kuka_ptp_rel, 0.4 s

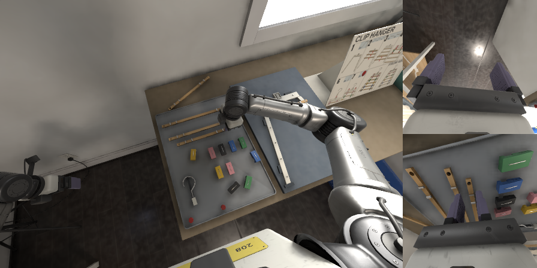R joints 51 46 -65 117 64 -97 -28, 436 -208 61, 0 0 -100, -100 -2 0, 26. L joints 3 68 -11 112 67 -91 24, 386 471 51, 0 0 -100, 0 -100 0, 94. Torso joints 357. Base. Head -18 69. Camera 213 -17 640, 35 -11 -93, -31 -95 0

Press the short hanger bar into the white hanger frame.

R: PTP_REL {A1 1.16, A2 -11.87, A3 -2.94, A4 -3.00, A5 -3.24, A6 -3.57, A7 7.58}
L: PTP_REL {A1 0.04, A2 -0.09, A3 -0.07, A4 0.08, A5 -0.06, A6 -0.03, A7 0.10}
